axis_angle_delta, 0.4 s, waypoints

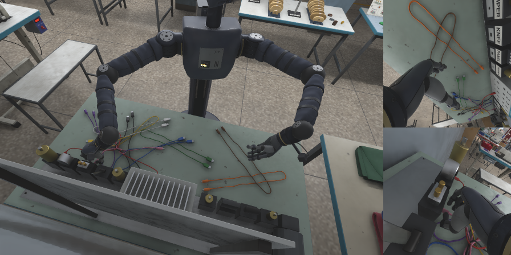R 577 -571 43, 24 -8 -97, -30 -95 0, 11, tips 18 28 106, 17 65 108, 7 43 74, -10 40 66, -21 39 59. L 606 138 153, -5 -94 -34, -2 -34 94, 96, tips 15 12 123, 21 -106 124, 4 -106 125, -13 -107 122, -28 -104 102. Base. Camera 954 -179 862, -57 8 -82, 6 100 5

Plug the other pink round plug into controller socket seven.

right position: -1.4 0.4 2.6; gripper: 1.1; thumb: 0.0 0.0 0.0; index: 0.0 0.0 -0.1; middle: 0.0 0.0 -0.1; ring: 0.0 0.0 0.0; little: 0.0 0.0 0.0
left position: 0.0 0.0 0.0; thumb: 0.0 0.0 0.0; middle: 0.0 0.0 0.0
base: 0.0 0.0 0.0
